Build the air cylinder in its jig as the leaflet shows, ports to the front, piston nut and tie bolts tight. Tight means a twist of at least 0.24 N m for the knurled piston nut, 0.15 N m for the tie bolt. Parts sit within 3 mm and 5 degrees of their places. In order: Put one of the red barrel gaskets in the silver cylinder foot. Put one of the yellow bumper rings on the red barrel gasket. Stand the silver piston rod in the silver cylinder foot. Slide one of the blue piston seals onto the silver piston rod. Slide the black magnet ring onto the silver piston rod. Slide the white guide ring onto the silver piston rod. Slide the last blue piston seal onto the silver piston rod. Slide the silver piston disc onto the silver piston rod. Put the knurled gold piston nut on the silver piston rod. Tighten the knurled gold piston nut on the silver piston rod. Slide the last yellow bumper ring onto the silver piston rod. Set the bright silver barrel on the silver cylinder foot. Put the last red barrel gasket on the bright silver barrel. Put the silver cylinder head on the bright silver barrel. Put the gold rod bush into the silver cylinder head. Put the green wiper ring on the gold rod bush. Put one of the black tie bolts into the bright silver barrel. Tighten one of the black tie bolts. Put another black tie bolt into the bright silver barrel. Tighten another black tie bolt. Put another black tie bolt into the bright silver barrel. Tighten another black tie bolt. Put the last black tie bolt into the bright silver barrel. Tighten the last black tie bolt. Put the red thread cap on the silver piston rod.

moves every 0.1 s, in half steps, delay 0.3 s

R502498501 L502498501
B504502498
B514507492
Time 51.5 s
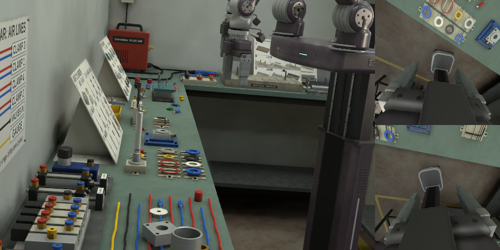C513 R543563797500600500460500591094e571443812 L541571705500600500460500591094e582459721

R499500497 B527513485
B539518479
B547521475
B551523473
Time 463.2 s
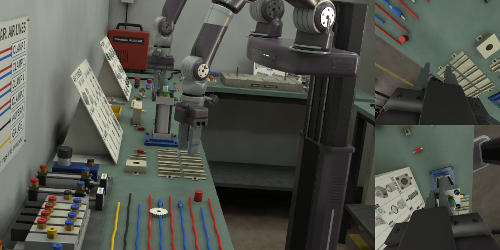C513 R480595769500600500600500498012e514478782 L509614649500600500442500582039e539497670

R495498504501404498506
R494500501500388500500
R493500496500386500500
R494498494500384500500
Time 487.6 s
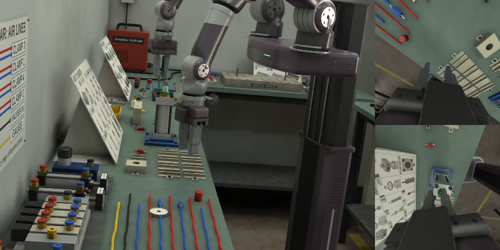C513 R480580767500600500584500554020e520467782 L509614649500600500442500582039e539497670

R502494479500416500497
R501494481500416500500
R501494481500416500500
R500498478498416499500
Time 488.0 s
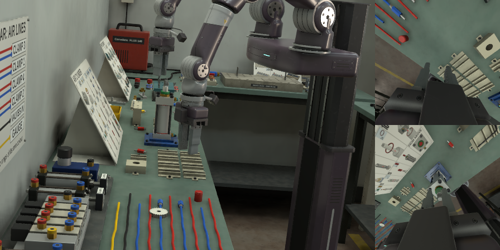C513 R480579763500600500541500591024e521467781 L509614649500600500442500582039e539497670

R501500477499414497500
R502504479500414500500
R504508483499416502500
R504514491500424500500
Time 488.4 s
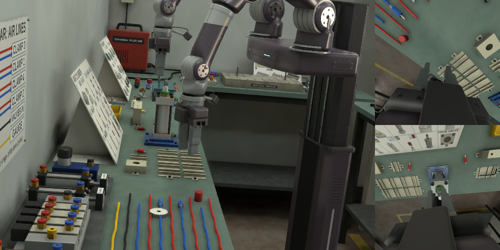C513 R480578758500600500468500595021e521468777 L509614649500600500442500582039e539497670

R503524495500434500500
R501548498500460500500
R500564500
R501544503
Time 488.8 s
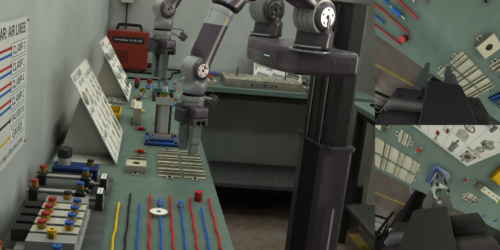C513 R480581754500600501419500559021e520471775 L509614649500600500442500582039e539497670

hold
R502498504
hold
hold
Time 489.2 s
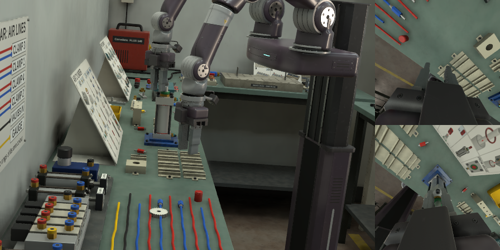C513 R480591754501600501413500549021e516477773 L509614649500600500442500582039e539497670

R502504501499500502500
R502512501
R502516501
R501516503498496499496
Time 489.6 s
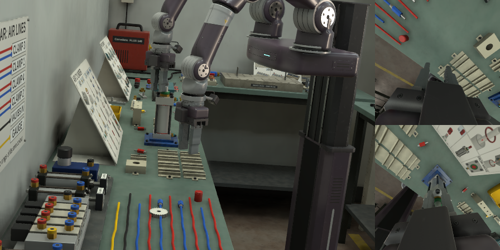C513 R480591754500600501413500550021e516477773 L509614649500600500442500582039e539497670

R502512504498476499500
R505508503500454500500
R506504502499446502500
R504500501499450502500
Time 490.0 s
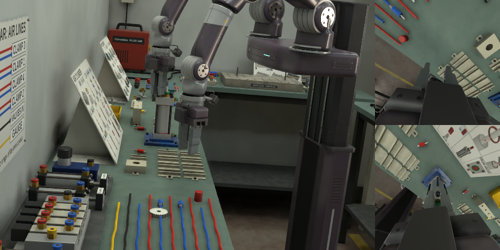C513 R480595754500600500411500546017e515480773 L509614649500600500442500582039e539497670

R503496502500468500500
R503496502500494500483
R501498503500544500500
R498500503500592500500
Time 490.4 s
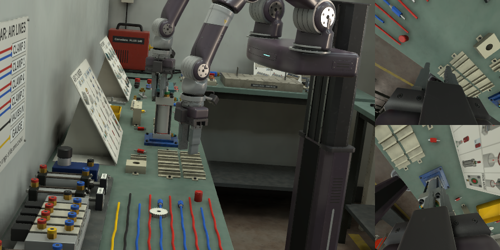C513 R481596754500600500401500513017e515480772 L509614649500600500442500582039e539497670

R497500505500612500500
R497500508500614500500
R497500508500610500500
R497500508500602500500
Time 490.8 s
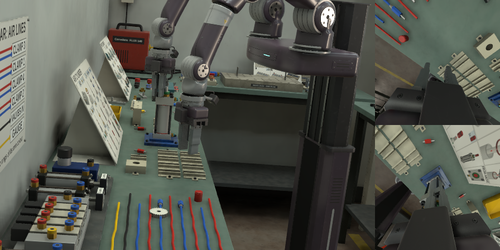C513 R480596754500600500415500552012e515480773 L509614649500600500442500582039e539497670

R498500506500566500500
R501498506500518500514
R502498504500458500505
R503498499500410500500
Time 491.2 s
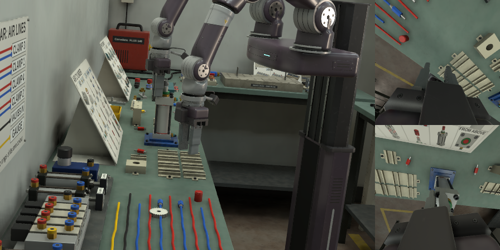C513 R480596754500600500471500596012e515481773 L509614649500600500442500582039e539497670

R505500496500390500500
R507500497499386502500
R506498499499388502500
R506498499500398500500
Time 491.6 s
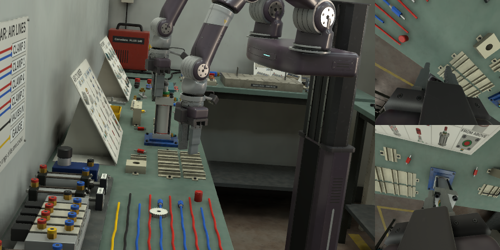C513 R480596755501600500448500585017e515481773 L509614649500600500442500582039e539497670

R504498501500436500500
R503498502500482500483
R501498503500542500500
R498500503500592500500
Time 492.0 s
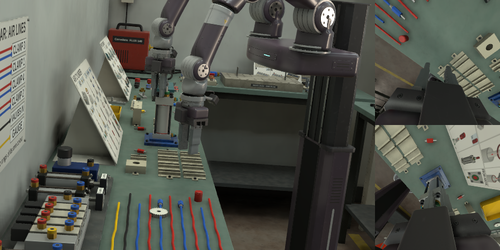C513 R481596753500600500401500512017e515480772 L509614649500600500442500582039e539497670

R497500505500614500500
R498500506500616500500
R500500507500612500500
R500500507500602500500
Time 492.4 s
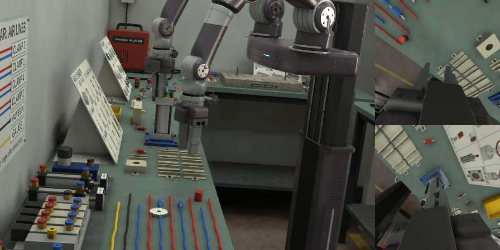C513 R480596754500600500414500551013e515481773 L509614649500600500442500582039e539497670

R498500506500566500500
R499500504500526500500
hold
hold
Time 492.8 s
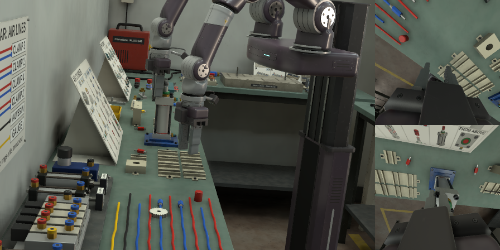C513 R480596754500600500471500596012e515481773 L509614649500600500442500582039e539497670

R499500504499502502514
R499500504499500502508
hold
hold
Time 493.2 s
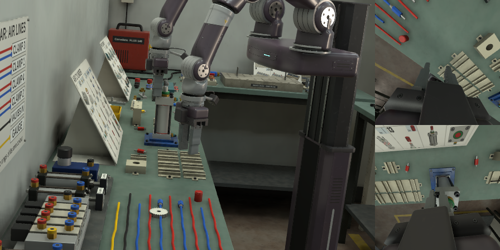C513 R480596754501600500482500598012e515481773 L509614649500600500442500582039e539497670

R503492502 L504498498500502500500
R503462502 L512506479500514500500
R505432503 L517514456500530500500
R514416514500502500500 L523518433500544500500
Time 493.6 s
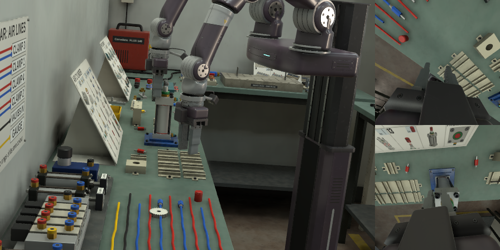C513 R479596755500600500482500598020e514481773 L509614649500600500442500582039e539497670

R525414531501504498519 L527524420499554502500
R542432552501504498500 L530526416499558502500
R556456571501506498535 L529526421497556501500
R563472583501506498500 L525522435497546501500
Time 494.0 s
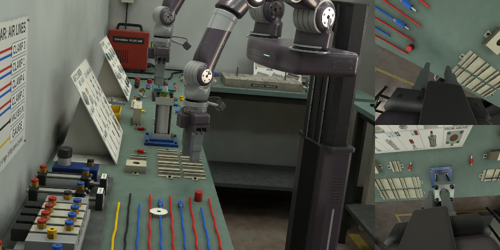C513 R482581757500600499483500599020e522467778 L512618637500600501466499594039e543504662

R564476584501506498521 L518516452497536501500
R565476582 L511506473497520501500
R565476582501504498513
R564478584501506498500
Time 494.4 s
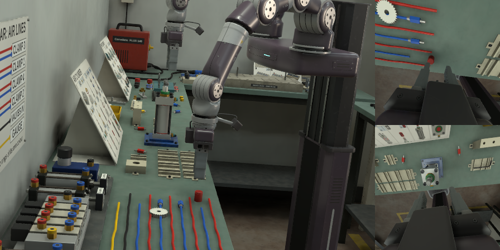C513 R492573770500600500486500599060e529458786 L518623622500600501501499600039e547512655

R564480581503506499500
R556480571503504499500
R546480557501504498500
R527488532
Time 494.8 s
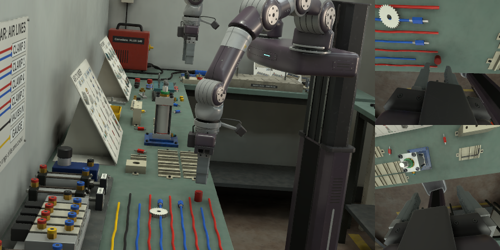C513 R507567790500600499491501600094e543449798 L519624619500600501509499600039e549514654

R508496513
hold
hold
hold
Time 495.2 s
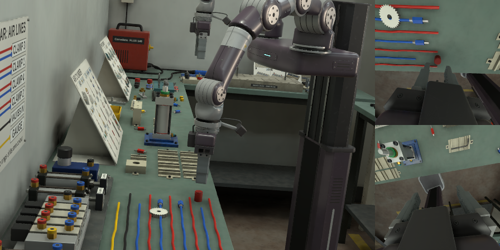C513 R515564799500600499493501600094e549446802 L519624619500600500509500600039e549515654

hold
hold
R502498504 L501496503
hold
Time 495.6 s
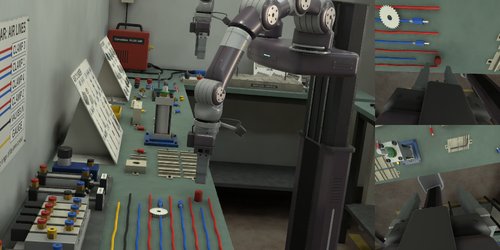C513 R515564799500600500493500600094e549446802 L519624619500600500509500600039e549514654

hold
hold
L499520502500492500500
L496542502500484500500
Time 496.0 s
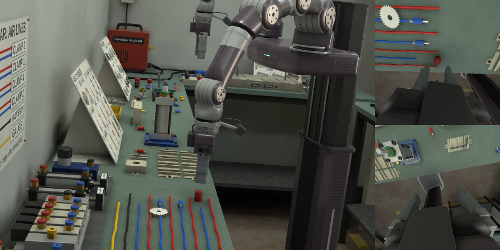C513 R515564799500600500493500600094e549446802 L519624619500600500509500600039e549514654

L497548501500488500500
R502500501 L500542500
L502528501497498501500
L503514502
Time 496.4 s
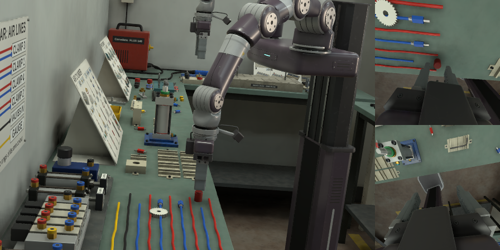C513 R515564800500600500493500600094e549446802 L518630619500600501502499600039e548520654

L503504502
hold
hold
hold
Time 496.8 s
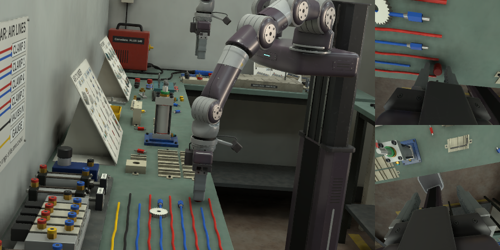C513 R515564799500600500493500600094e549446802 L518636619500600500501500600039e548527654

L501498503
hold
L501498503
hold
hold
L502498501500500500461
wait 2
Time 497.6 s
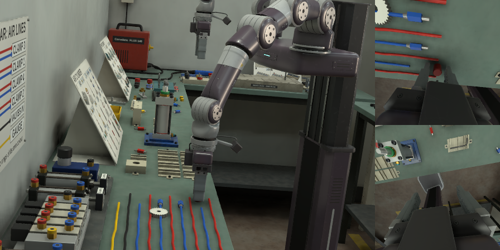C513 R515564799500600500493500600094e549446802 L518636619500600500501500600039e548527655

hold
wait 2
L498466513
L496438528
L492434555
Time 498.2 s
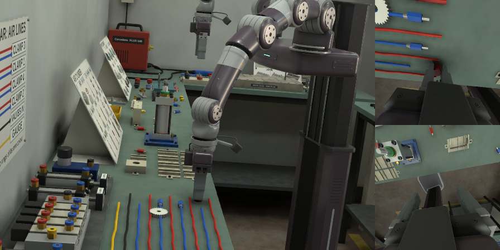C513 R515564799500600500493500600094e549446802 L518636619500600500501500600020e548527655

L485442579
L482446591
L482452596
L482456596
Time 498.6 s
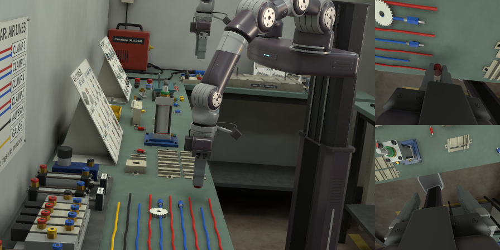C513 R515564799500600500493500600094e549446802 L516625627500600499501501600020e545510659

L480460598
L483462597
L483462597
L483460597
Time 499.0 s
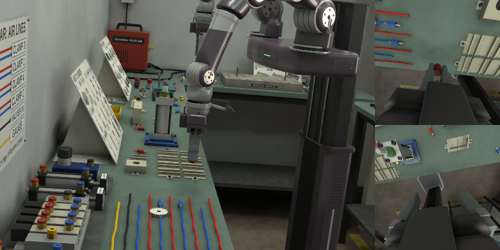C513 R515564800500600500493500600094e549446802 L511615647500600499501501600020e539496671

L484462600
L482460599
L480458595
L480458595
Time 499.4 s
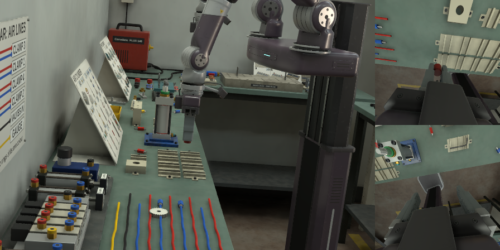C513 R515564800500600500493500600094e549446802 L508608666500600499501501600020e537489681

L482460596
L483460594
L483458594
L483458594
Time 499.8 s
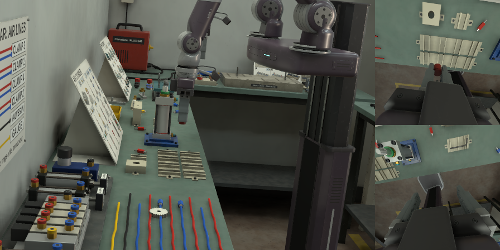C513 R515564800500600500493500600094e549446802 L503599687500600499501501600020e535480696

L482458596
L482456596
L481456593
L481460593
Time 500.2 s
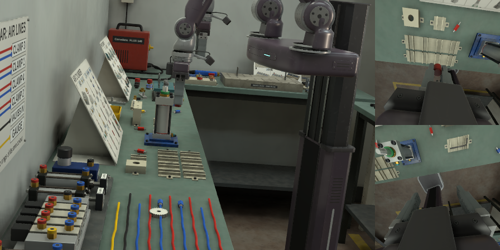C513 R515564800500600500493500600094e549446802 L498590707500600499501501600020e536474710

L482462596
L483466597
L482468596
L480472598
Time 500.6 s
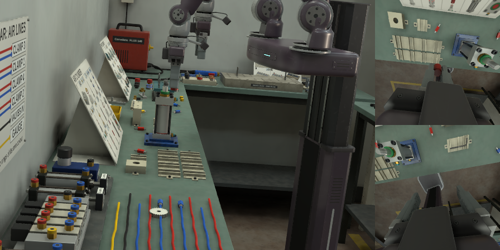C513 R515564800500600500493500600094e549446802 L494581728500600499501501600020e538470722

L483480594
L486504575
L490524551
L495520526
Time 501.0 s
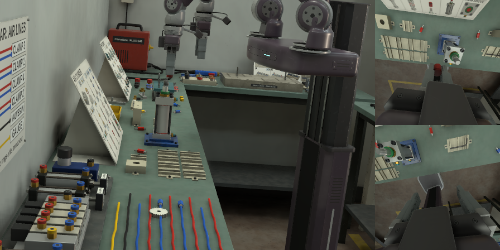C513 R515564800500600500493500600094e549446802 L488574752500600499501501600020e538472736

L500506507
L503500499502500501500
hold
L504500498
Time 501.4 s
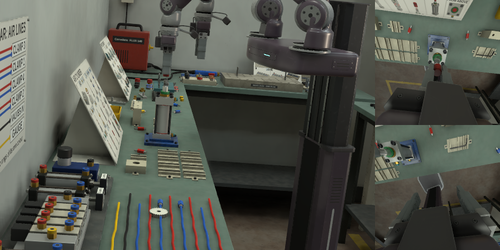C513 R515564800500600500493500600094e549446802 L486577762500600499501501600020e536477740

L505502496
L506506494
L506512494
L504516498
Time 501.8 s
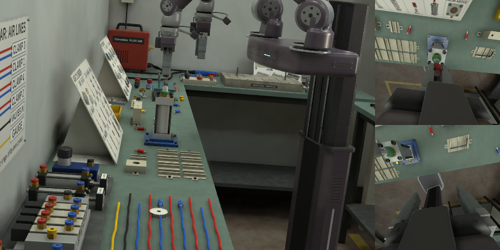C513 R515564800500600500493500600094e549446802 L486577762500600500501500600020e536477740

L503518499
L502518501
L503520499
L503520499
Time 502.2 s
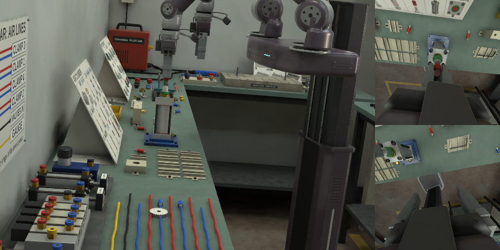C513 R515564800500600500493500600094e549446802 L487581761500600500501500600020e536479740

L503516499
L503512499
L504512498
hold
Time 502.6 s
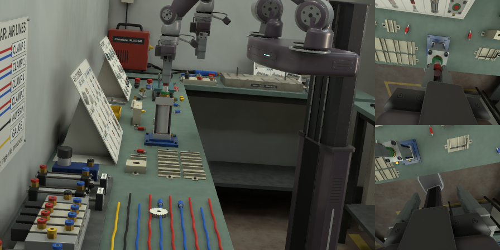C513 R515564800500600500493500600094e549446802 L486585761500600500501500600020e535482741

hold
L503512499
hold
L503506499
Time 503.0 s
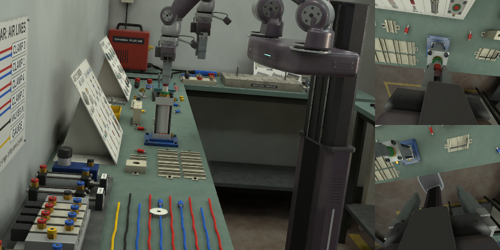C513 R515564800500600500493500600094e549446802 L487585761500600500501500600020e534482741

L504500498500500500517
L503498499
hold
hold
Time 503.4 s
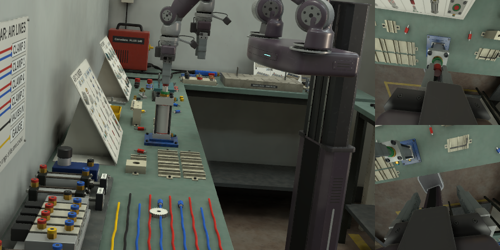C513 R515564800500600500493500600094e549446802 L487585761500600499501501600031e535482741

hold
hold
hold
hold
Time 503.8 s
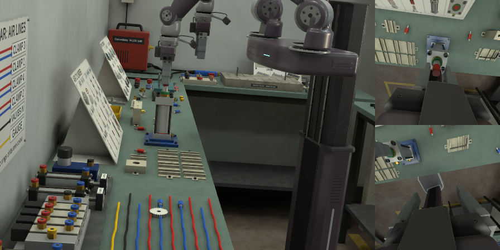C513 R515564800500600500493500600094e549446802 L486585762500600499501501600037e535482741

hold
L504498498
L506498494
hold
hold
